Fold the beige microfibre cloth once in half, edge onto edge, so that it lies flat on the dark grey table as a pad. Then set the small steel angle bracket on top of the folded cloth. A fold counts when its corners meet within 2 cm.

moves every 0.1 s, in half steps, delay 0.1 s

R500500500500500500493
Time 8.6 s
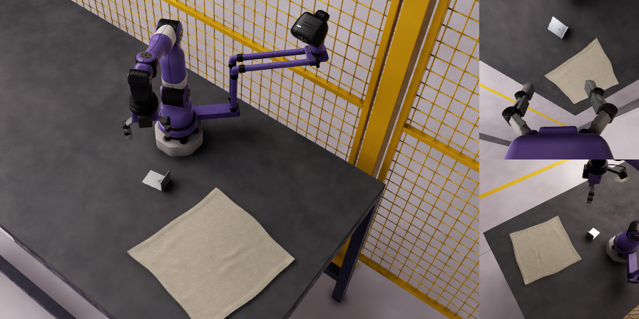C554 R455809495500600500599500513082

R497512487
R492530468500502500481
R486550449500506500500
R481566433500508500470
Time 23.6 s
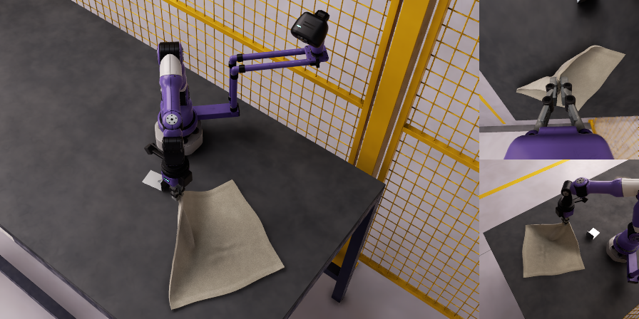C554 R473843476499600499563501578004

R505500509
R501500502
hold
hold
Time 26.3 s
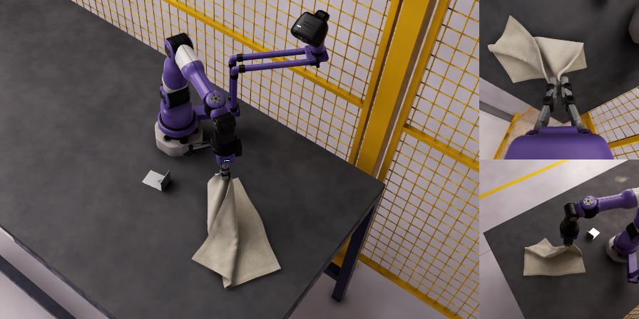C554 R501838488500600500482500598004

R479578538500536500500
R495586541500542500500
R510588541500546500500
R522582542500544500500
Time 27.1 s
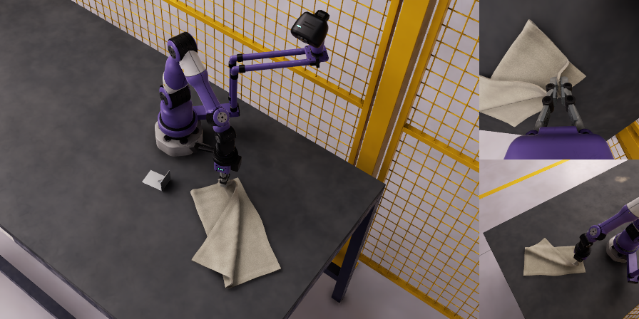C554 R503872505499600500536501593004

R515524524
R507512515
hold
hold
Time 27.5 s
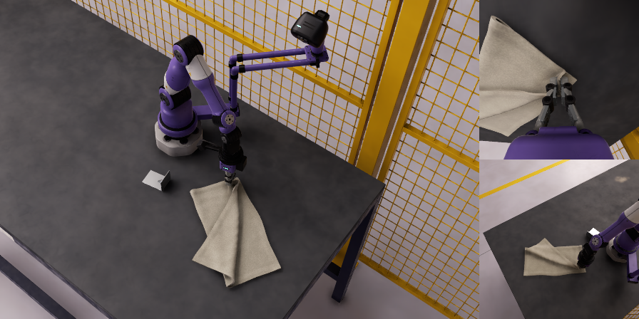C554 R506878510499600500540500592004

hold
R500500500500500500522
hold
hold
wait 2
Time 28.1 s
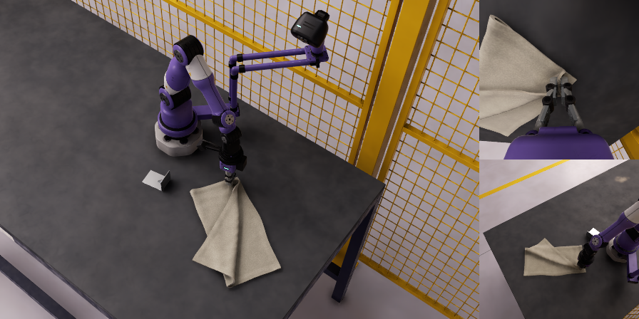C554 R506878510500600500540500592006

hold
hold
hold
R499486496
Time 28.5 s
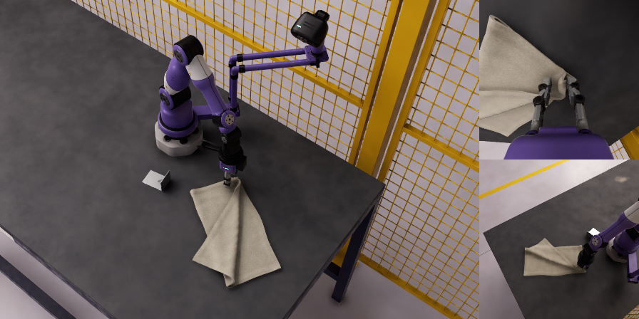C554 R506878510500600500540500592026

R497460487
R490442466500506500506
R479438440500516500500
R469446412500532500511
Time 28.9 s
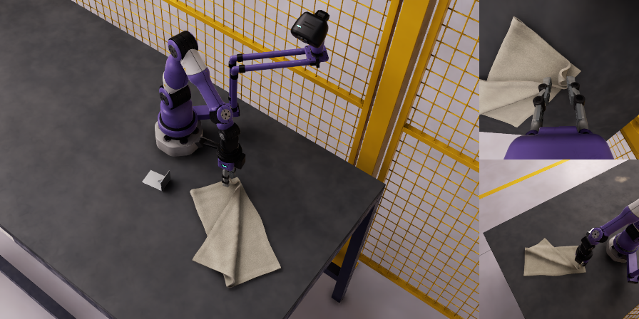C554 R505868505500600500543500590026

R462462388500550500500
R459478378498564501514
R458492377498570501500
R459504381498566501500
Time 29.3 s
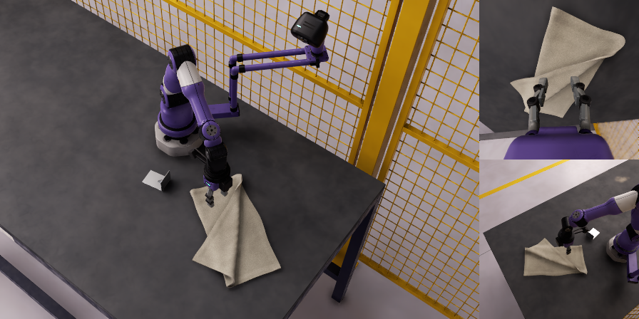C554 R496861480500600501575499567040

R461512390498558501500
R467518403497544500500
R471522418497528500500
R479526437497514503500
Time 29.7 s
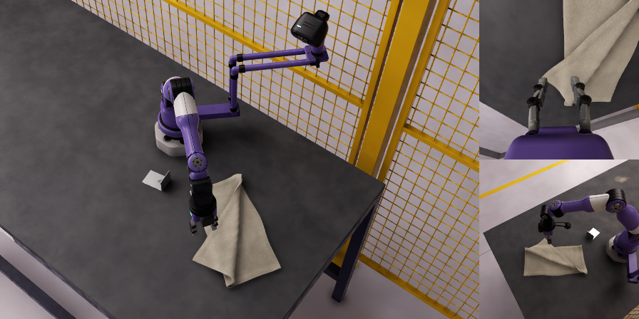C554 R488863458501600501594499534040

R486530457
R492524475497502500500
R498512488
hold
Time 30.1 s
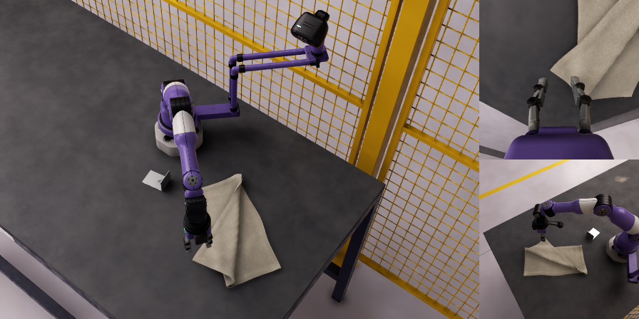C554 R486868450500600501596500530040

hold
hold
R499520498
R497542497
R499548498
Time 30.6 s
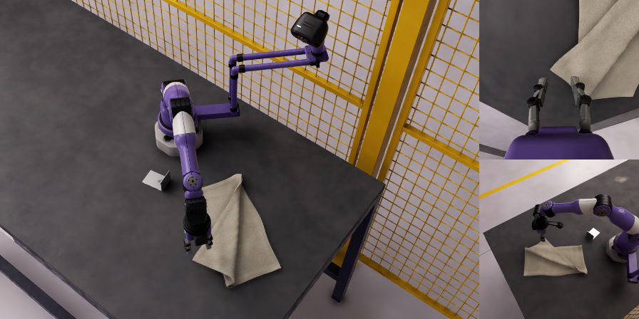C554 R486870449500600500596500530040

R499546498
R500536500
R498526501
R500514500
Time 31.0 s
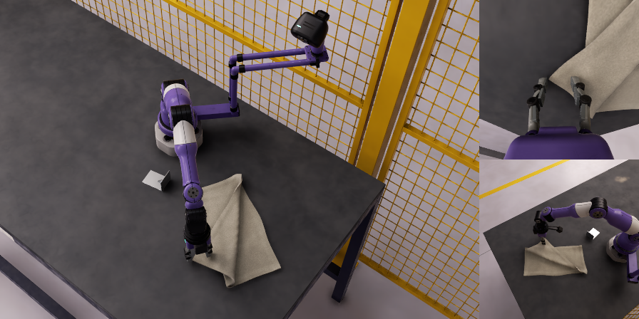C554 R485880449500600500596500530040

R500504500500500500490
R501502502500500500490
R504502502500500500490
R507500502
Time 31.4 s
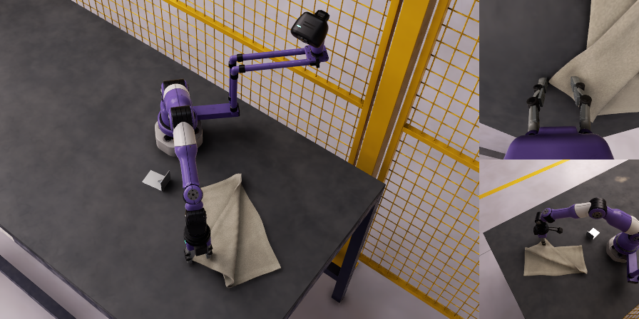C554 R485882449500600500596500530041

R510500502500500500490
R511502504500500500490
R512502505501500502490
R512502505501500502490
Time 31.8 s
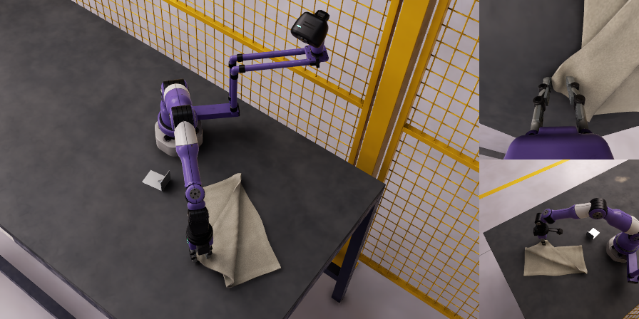C554 R487881450501600500596499530022

R511502504500500500490
R507502502500500500493
hold
hold
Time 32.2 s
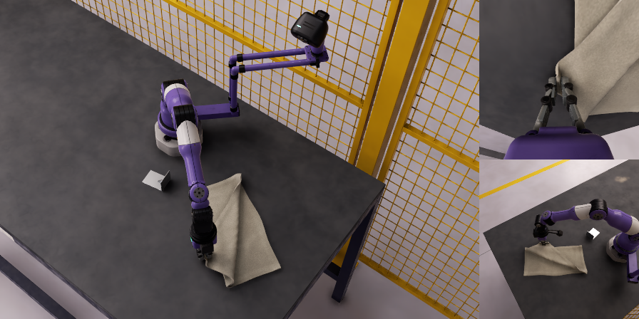C554 R489881450500600500596500530005

hold
hold
R500502500500500500490
hold
R503498503
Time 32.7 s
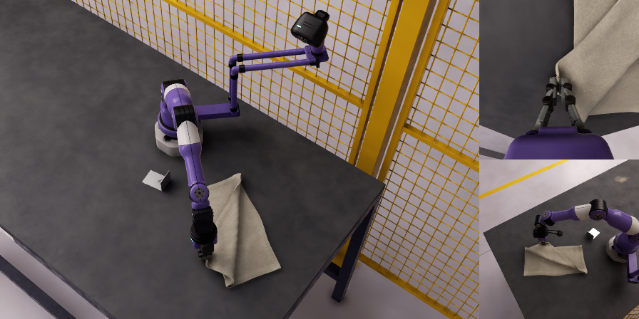C554 R489881450500600500596500530004

R516482510
R531462516500502500500
R545444520500508500500
R556436524500510500500
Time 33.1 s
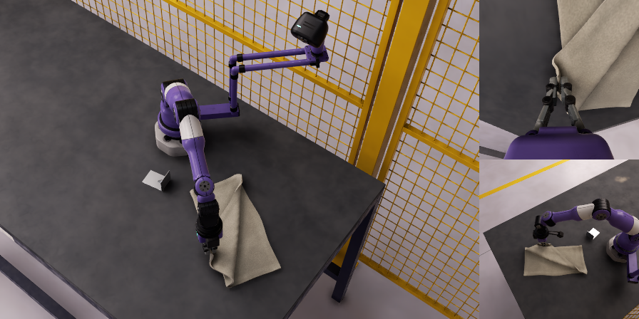C554 R494876453500600500596500528004

R559440521500510500500
R557450518500510500500
R549468519
R541484521502504499500
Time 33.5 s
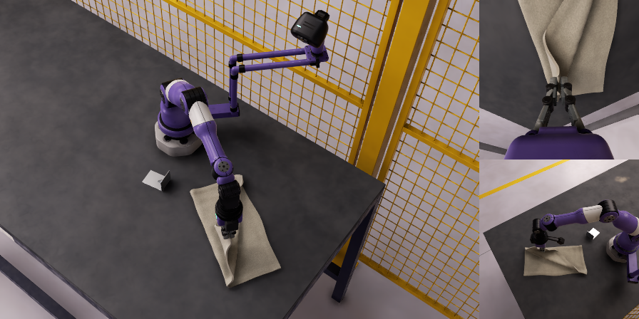C554 R507863458500600499598501521004

R524492514
R508498504
hold
hold
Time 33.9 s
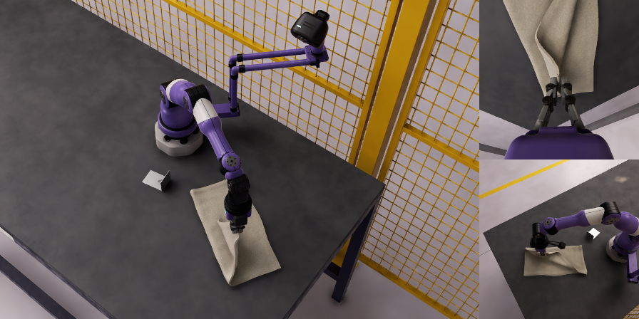C554 R511862460500600500598500520004

hold
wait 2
R518514506497510500500
R536528509495524497500
R549536503492538494500
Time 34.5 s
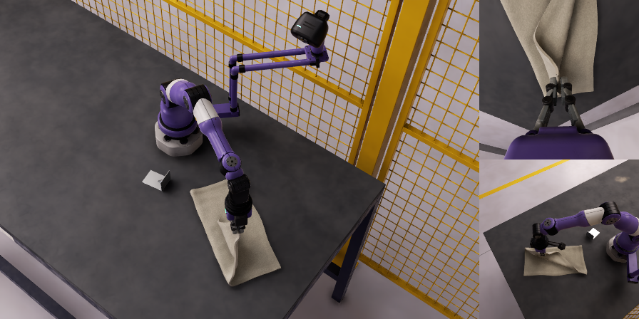C554 R513863460500600499599500517004

R560538491490548490500
R557536471489554486500
R547532456489552486500
R534528451493542488500
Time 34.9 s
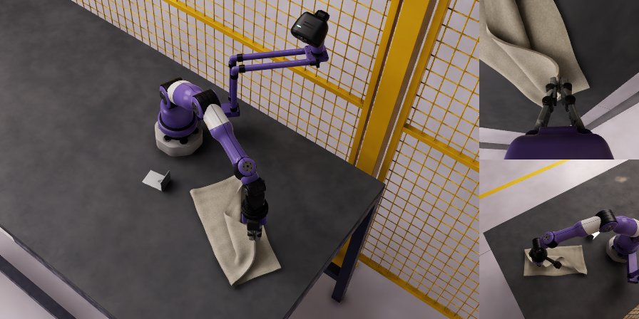C554 R524871458505600492598494483004

R524524454494530489500
R515518462495516494500
R510512468
hold
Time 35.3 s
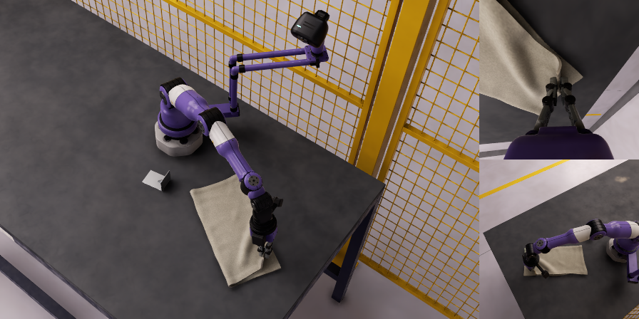C554 R530877449509599486591486461004

R501502494
hold
hold
R500500500500500500522
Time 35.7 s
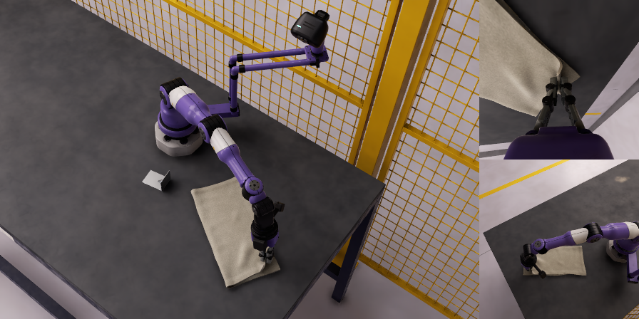C554 R531878447509598485591486461004

hold
hold
hold
hold
hold
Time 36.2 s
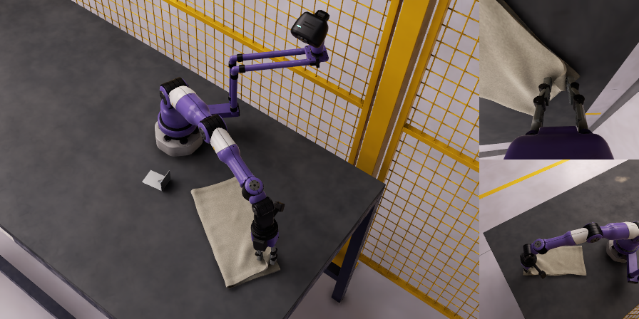C554 R531878447509599485591486461026

R500496500
R495474504
R488448510
R469434526500494503500
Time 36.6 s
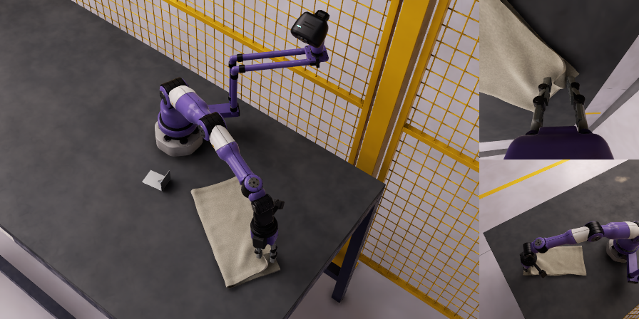C554 R530874447509598485591486461026

R449432545501484504500
R427440563502468509500
R413452574503454513512
R407468579504442515500
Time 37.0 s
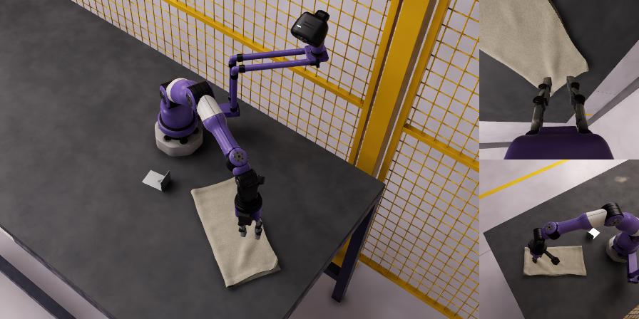C554 R518860458507599486597490478026

R407482579506436516523
R409492578507432518500
R412498575508432516519
R413506574510432515500
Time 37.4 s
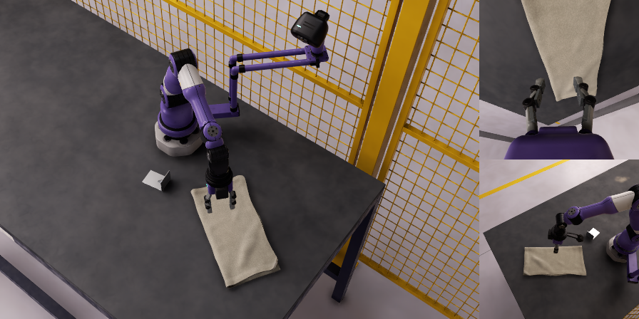C554 R498856475502600491596500527052

R411512574510432515515
R408520577511432514500
R407524579513436513505
R412526575513448510500
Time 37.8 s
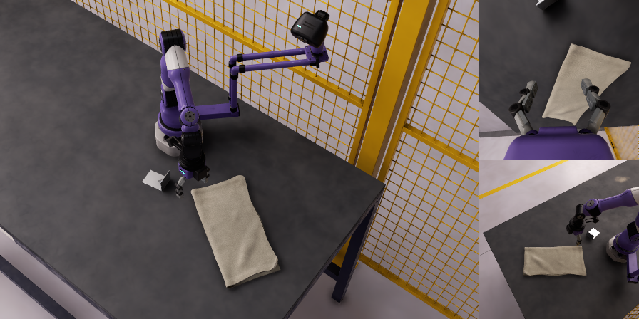C554 R478859492496600497571505571074

R421528568514458507500
R435528556512472505500
R449528545508486504500
R463530533
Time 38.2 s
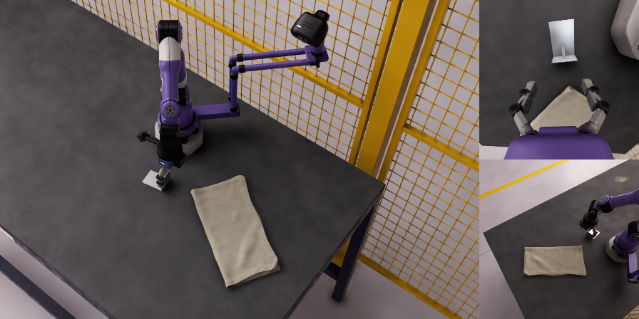C554 R462865505493600503549501587074

R477530519
R489518509
hold
hold
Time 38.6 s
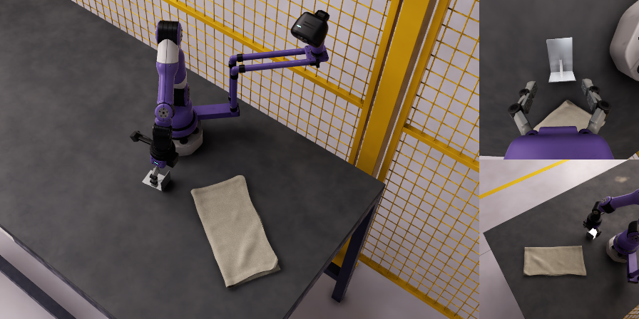C554 R458870509492600504548500588074

R500500500
R502496499
R508476491
R521456478500500500494
R544452456494498499500
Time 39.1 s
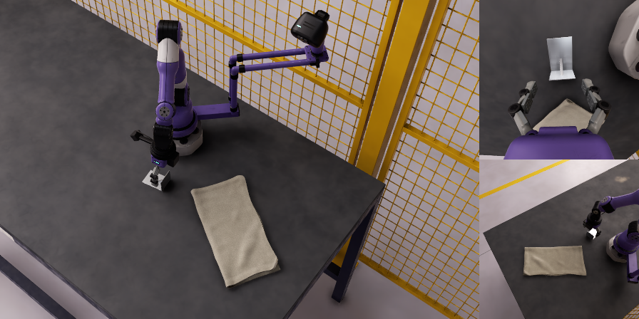C554 R458868508492600504548500588074

R566458435489498496472
R583470421485498491500
R592480414481496487460
R596492412481494480461
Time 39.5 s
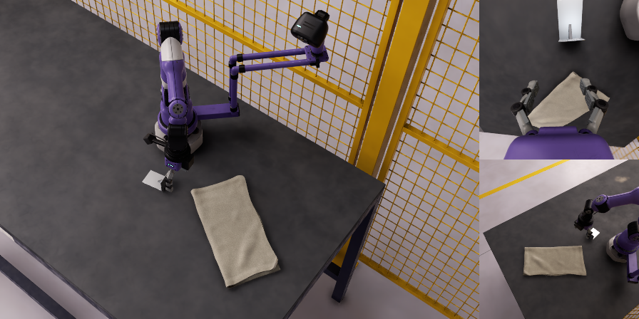C554 R472858495494600497547506588062

R595504411480494473460
R594514412482494468500
R595520414483494464500
R595528417488494463500
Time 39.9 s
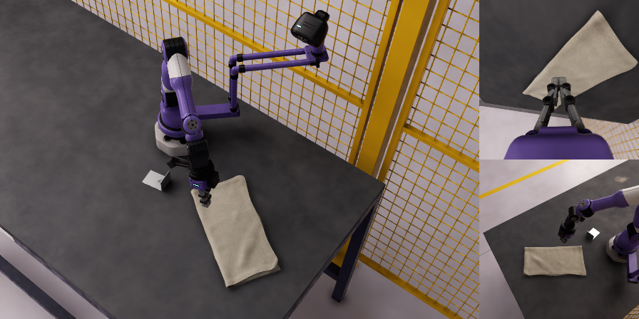C554 R493859476512598484545509589000

R593534418489494465500
R591540422493496470500
R586542431497496474500
R575542443499498483500
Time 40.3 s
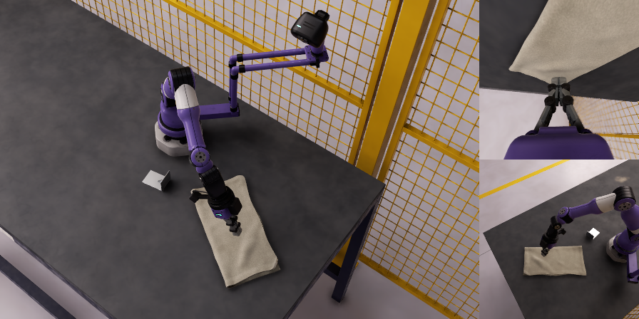C554 R513866458535591479543504590000

R564540455501498492500
R550538466
R541532477500500497500
R536520481
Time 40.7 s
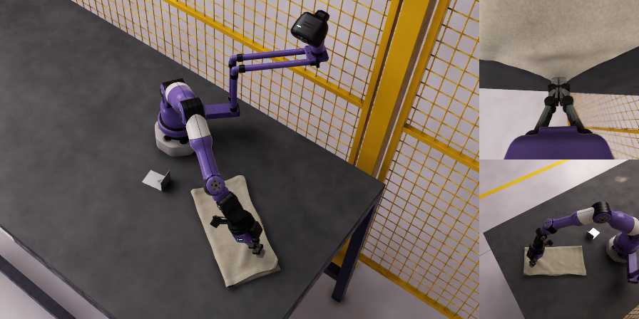C554 R527875448542589481541500591000

R537510482
R536504483
R531504484
R525504487
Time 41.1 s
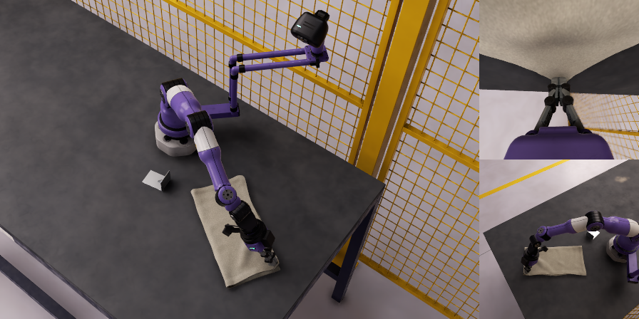C554 R536878444543589481541500591000

R521504491
R513508494
R503512497
R499508498
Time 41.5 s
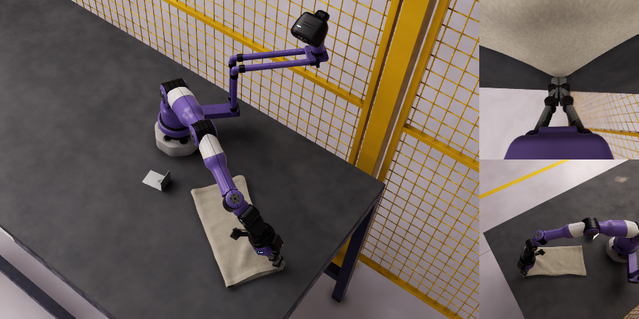C554 R540880442543588481541500591000

hold
R500502500
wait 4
R500500500
R498488501
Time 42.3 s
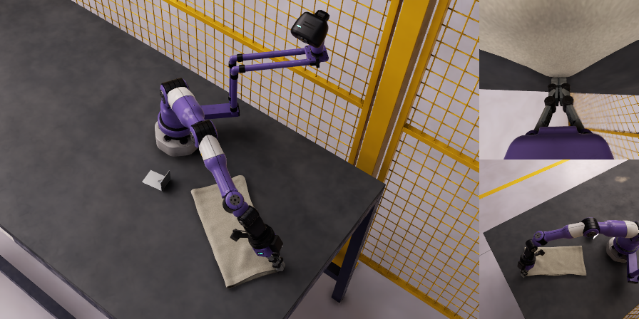C554 R540880442543588481541500591000

R497472503
R494460502
R491456505
R493470504
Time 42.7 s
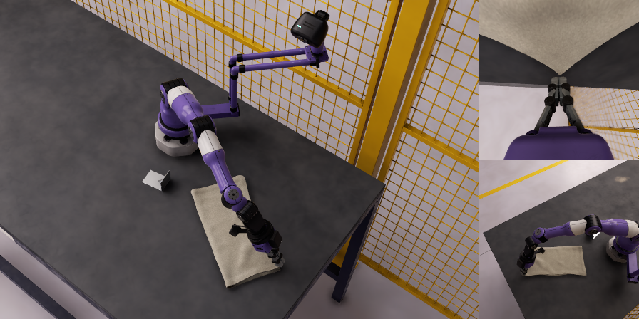C554 R539874443543588481541500591000

hold
hold
hold
R483486514
R465470529500500503500
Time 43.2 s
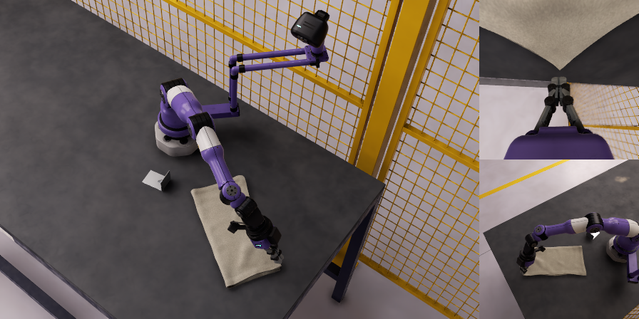C554 R538871443543588481541500591000

R445464546499502508500
R429466559500504516500
R417470569502504522500
R410474577505504525517
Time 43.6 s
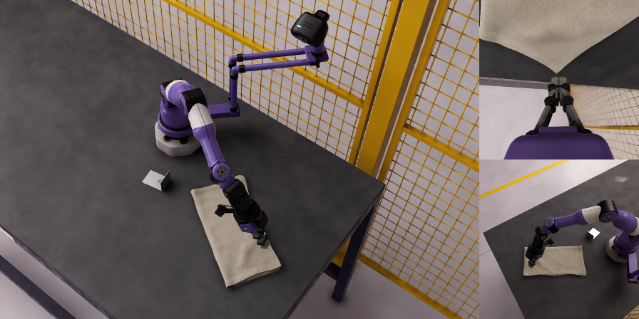C554 R527864452537590479543503590000

R407478579507504528500
R404484579509504529536
R404490579511504529500
R404494579513506528540
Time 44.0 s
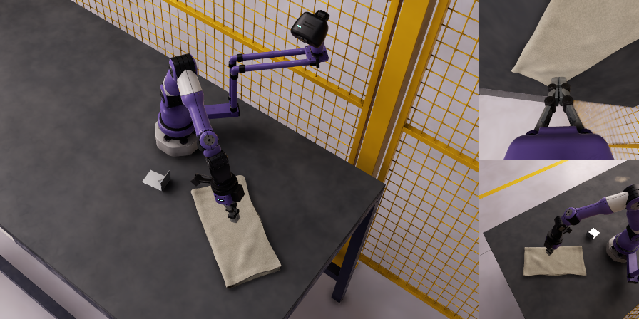C554 R507859469519596481545509589001

R404498579515506527536
R402506579518504524534
R402514579518504519500
R403520578518504516500
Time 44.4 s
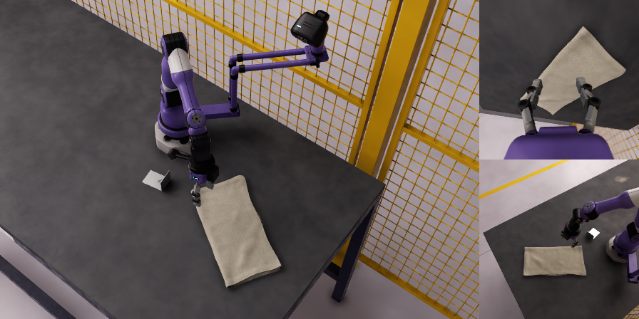C554 R486859486501600490546508588067

R411520571516502513500
R421520565514502507500
R435524554511502504500
R448526543
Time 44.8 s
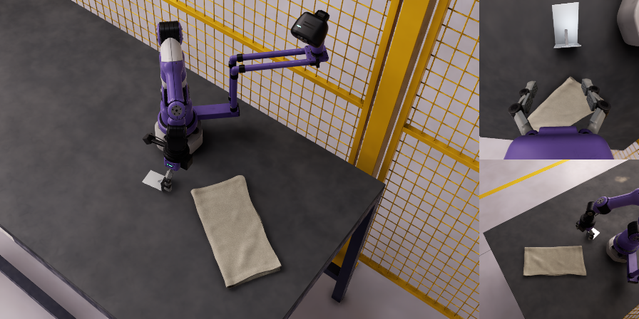C554 R466863502493600501548502588074

R465528529
R480530517
R489520509
R497506503501500502500
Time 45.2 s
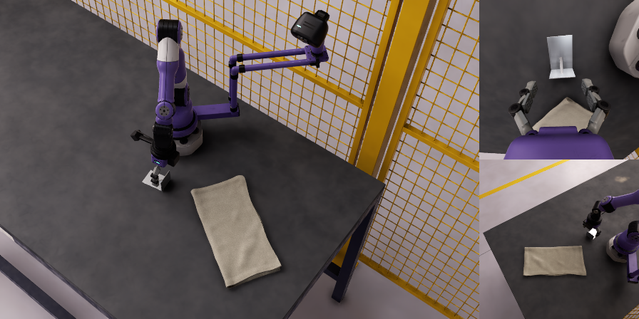C554 R458869509493600503548501588074

R500500500
hold
R500502500501500502500
R501520502505496509500
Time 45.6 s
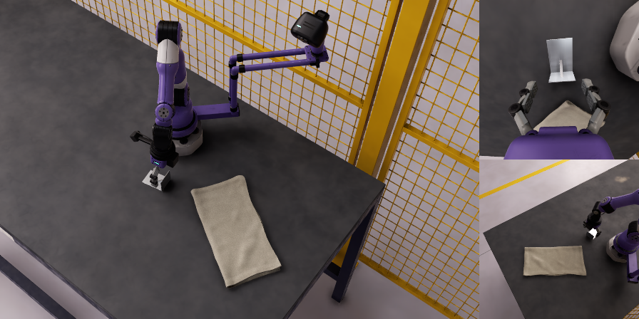C554 R458870509492600504548500588074

R501538502507494515500
R501542502506496511500
R501536502
R500520500
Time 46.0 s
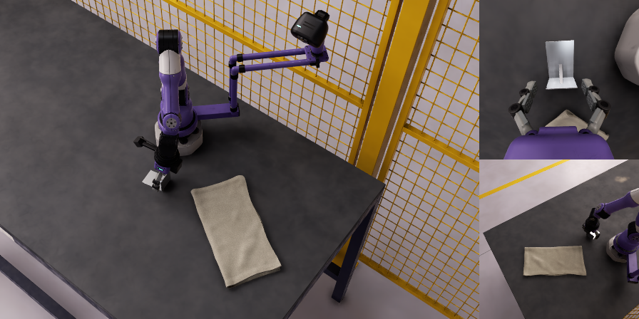C554 R458877509485598508545500589074

hold
hold
R500500500500500500460
R500500500500500500460
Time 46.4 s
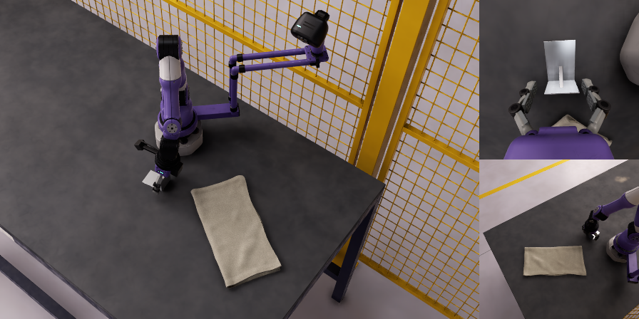C554 R458880509484598508545500589074

R500500500500500500460
hold
hold
R500500500500500500460
R500500500500500500460
